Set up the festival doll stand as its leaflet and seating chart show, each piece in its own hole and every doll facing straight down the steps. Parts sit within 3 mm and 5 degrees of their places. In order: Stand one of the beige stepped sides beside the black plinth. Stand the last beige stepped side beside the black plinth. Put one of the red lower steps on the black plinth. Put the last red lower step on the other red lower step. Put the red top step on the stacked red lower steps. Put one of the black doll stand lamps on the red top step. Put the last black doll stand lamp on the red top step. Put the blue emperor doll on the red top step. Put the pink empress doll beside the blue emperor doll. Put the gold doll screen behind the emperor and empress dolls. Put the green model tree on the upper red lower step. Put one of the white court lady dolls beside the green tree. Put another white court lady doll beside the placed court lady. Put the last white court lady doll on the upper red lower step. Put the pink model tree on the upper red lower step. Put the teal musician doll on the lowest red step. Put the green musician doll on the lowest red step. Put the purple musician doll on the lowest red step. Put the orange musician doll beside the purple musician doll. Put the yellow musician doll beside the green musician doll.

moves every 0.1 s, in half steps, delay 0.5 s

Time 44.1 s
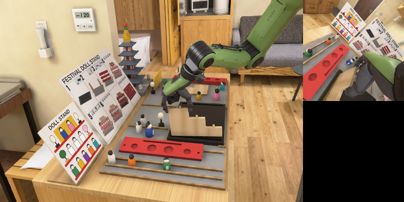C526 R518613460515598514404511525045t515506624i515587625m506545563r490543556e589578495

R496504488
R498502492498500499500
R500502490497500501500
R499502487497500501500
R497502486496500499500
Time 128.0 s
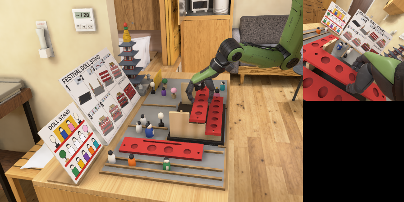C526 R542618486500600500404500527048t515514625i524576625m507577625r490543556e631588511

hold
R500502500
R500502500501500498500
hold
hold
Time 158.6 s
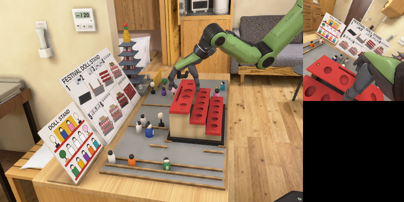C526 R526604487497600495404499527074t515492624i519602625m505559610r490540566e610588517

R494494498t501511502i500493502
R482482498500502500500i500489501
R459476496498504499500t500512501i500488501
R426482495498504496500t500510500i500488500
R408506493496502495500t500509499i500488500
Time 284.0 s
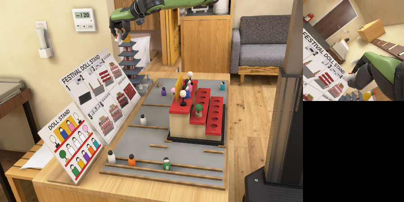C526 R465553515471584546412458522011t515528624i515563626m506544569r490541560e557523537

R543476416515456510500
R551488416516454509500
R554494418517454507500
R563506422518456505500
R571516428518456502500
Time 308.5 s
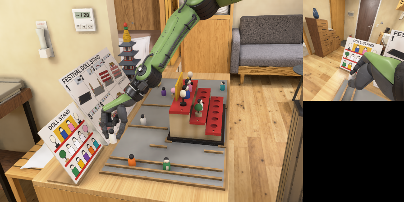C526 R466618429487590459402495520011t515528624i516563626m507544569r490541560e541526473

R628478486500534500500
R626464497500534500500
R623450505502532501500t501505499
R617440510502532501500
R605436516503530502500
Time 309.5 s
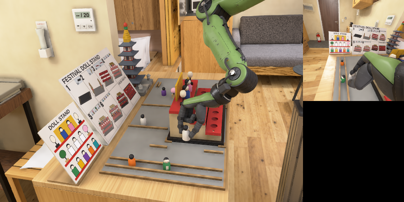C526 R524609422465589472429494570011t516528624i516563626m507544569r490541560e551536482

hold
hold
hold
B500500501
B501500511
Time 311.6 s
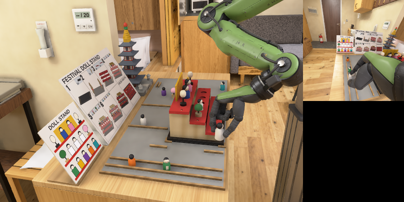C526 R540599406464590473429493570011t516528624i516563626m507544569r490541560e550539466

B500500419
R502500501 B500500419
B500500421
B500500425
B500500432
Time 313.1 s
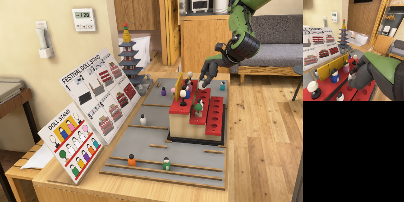C526 R545599486455590501488493599011t516528624i516563626m507544569r490541560e589539526

hold
R500510500e500510500
R500526500e500526500
R501542498e503540499
R501550498e503548499
R501548498e500548500
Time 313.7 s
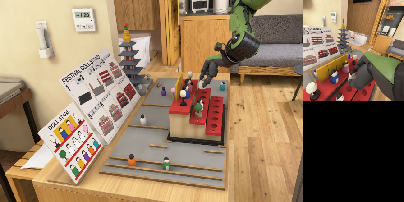C526 R544599486456590501488493599011t516528624i516563626m507544569r490541560e590540526

R501538498e498542499
R501520498e498524499
hold
hold
hold
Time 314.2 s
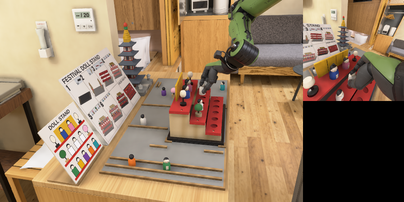C526 R544608486456590501488493599011t516528624i516563626m507544569r490541560e590550526

hold
R498502503504500498500
R495504504505500496500
R495510504
R498516503499500497500
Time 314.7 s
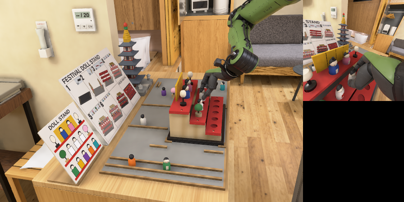C526 R544611486456590501488492599011t516528624i516563626m507544569r490541560e589553526

hold
R500504500
hold
hold
hold
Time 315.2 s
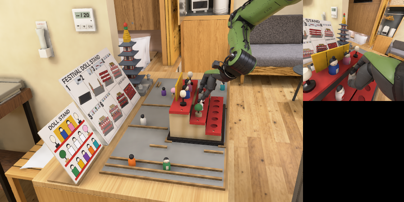C526 R544613486457590503488491599011t516528624i516563626m507544569r490541560e590554525

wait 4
R502500501
hold
hold
hold
R501502498
R499504497498500499500
R499506497
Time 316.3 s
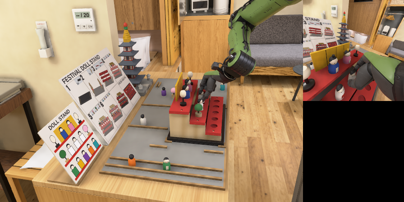C526 R544614487458591503488491599011t516528624i516563626m507544569r490541560e590554525

R500506500
R500506500498500499500
R500506500
hold
hold
R501500498
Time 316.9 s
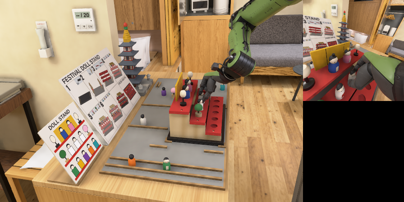C526 R544615486458591502487492599011t516528624i516563626m507544569r490541560e591555525

hold
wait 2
R500502500500498500500t500502500i500497499
Rt500499500i500499500
R500502500t500499500i500502500
Rt500498500i500503500
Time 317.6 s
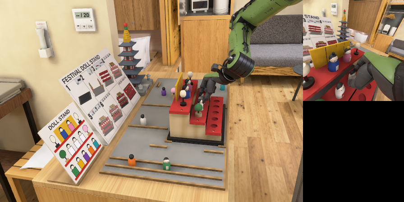C526 R544616486459591502487493599011t516528624i516563626m507544569r490541560e591555525

R503494499t500497500i500505500
R508484498t500496500
R517466500501498506500t500499500i500504500m500500502r500499503
R522454500500498507500r500499504
R516466501r500499504
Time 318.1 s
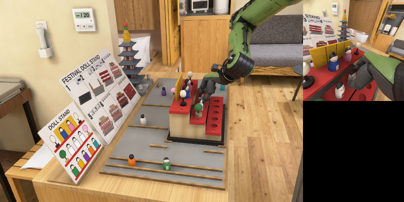C526 R544616486459591501487493599013t515526625i516564626m507544569r490541560e591555525

R506486499m499500502r500500503
Ri500499500
R498500499500500500500m500500502
Rm500500502
hold
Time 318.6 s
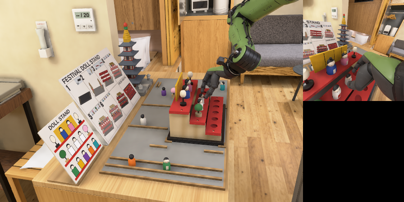C526 R547609486455590501486492599018t515524625i516570626m507544570r490540564e589550527

Rm500500502
Rm500500501
R499498497t499503500i499497500
R497488491501490498500t500506499i500493498
R491478477502480497500t500503500i500497499
R484472460503468492500
R479476449504464491500
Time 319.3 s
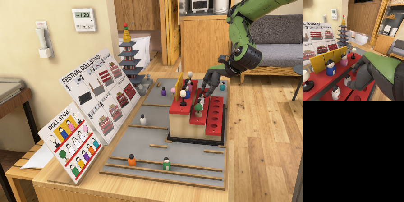C526 R547609486455589501486492599017t515524625i516569626m506544574r490540566e589549528

R483490457501468491500
R489504473499476494500
hold
hold
R500500500500500500500
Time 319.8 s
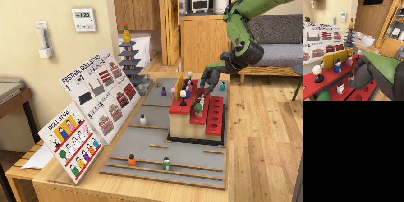C526 R545604480459591496470491595012t515528624i516565625m506544574r490540566e585547527

hold
hold
hold
R498512499499500497500
R492522497501498496500
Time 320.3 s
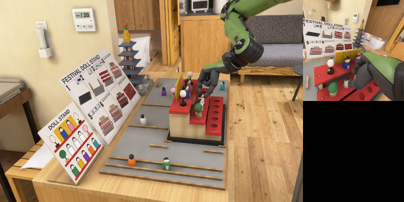C526 R543604475463592490456492590012t515528625i516566625m506544574r490540566e582546527

R488532496500500493500
R486536495500500493500
R491530496500500493500
R494520498
hold
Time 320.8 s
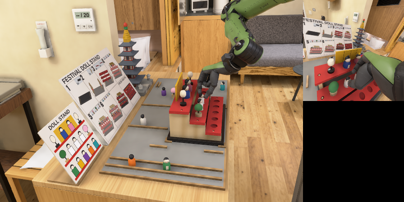C526 R542607475465593490456493589012t515528625i516566625m506544574r490540566e583548526

hold
R500500500
hold
Rt500504500i500498501
Rt500505500i500497501
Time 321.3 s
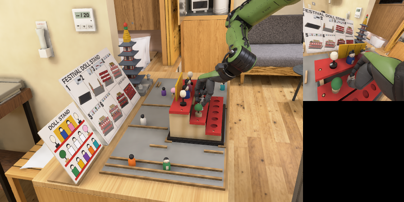C526 R540613475469595490456495589012t515528625i516566625m506544574r490540566e587553525

Ri500496500
Rt500505500i500493500
Rt499505500i500494500
Rt499500500
Rt500504498i501495498m500500499r500500499
Rt501505498m500500497r500500497
Rt501509498i501494498
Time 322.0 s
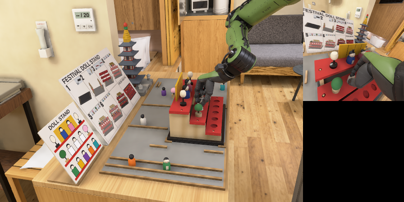C526 R540613475469595490455495589006t515532625i516562626m506544574r490540566e587553525

Rt501508499m500500497r500500497
Rm500500497r500501498
hold
hold
R501500498500508500500
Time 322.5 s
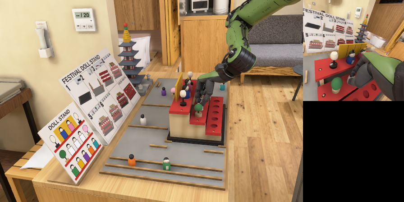C526 R540613475469595490455495589004t515533624i516559626m506544572r490540564e587553525

R499500497500516500500
hold
hold
hold
hold
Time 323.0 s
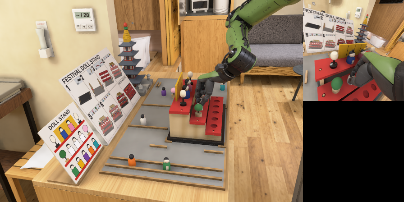C526 R540613474469595490455495589003t515534625i516560626m506544569r490541561e587553525

hold
hold
Rt500503499i500496499
R500502500t500499500i500499500
Rt500498500i500502500
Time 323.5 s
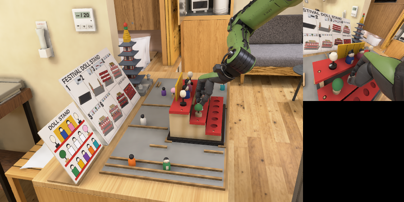C526 R540613474469595492462495592003t515534625i516560626m506544569r490541561e589558522

R502500501t500497500i500503500
R504494501t500496500i500504500
R506484502501500503500t500494500i499506500m500500501r500500501
R511470502500500507500t500496499i499504499m500500502r500499503
R513462502500500507500t500498499i500501499r500499503
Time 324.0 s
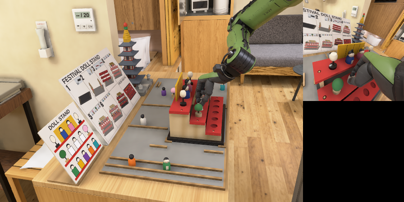C526 R540613474469595492462495592004t515533625i515561626m506544569r490541561e589558522

R511472502501500506500m500500502r500499503
Rt500501500m500500502
R500498500m500500502
Rm500500502
hold
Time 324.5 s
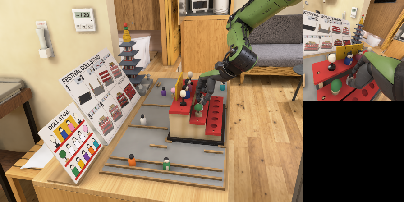C526 R541610475467594492462494592013t515527625i515566626m506544570r490541563e587555524

hold
R500496500
R500482500e499480502
R500464500e499462502
R500452500e499450502
R500452500e499450502
R500456500e500452500
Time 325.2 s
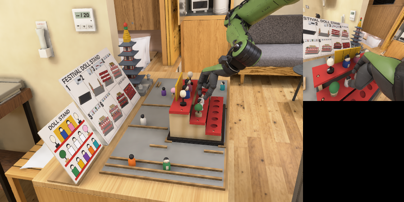C526 R543607475464593493462493592012t515528624i515566625m507544574r490540566e586552525

R500470500e500466500
hold
R500498500
hold
hold
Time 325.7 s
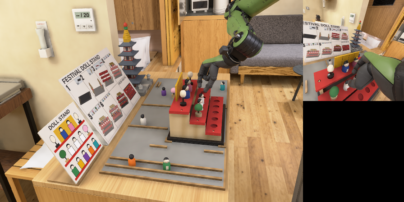C526 R543596475464593493462493592012t515528624i515566625m507544574r490540566e586541525

R486498478493488503500t500497500i500502500
R470498452485474504500t500494500i500506500
R458494427479462505500
R455490411474454506500
R459486404474448506500
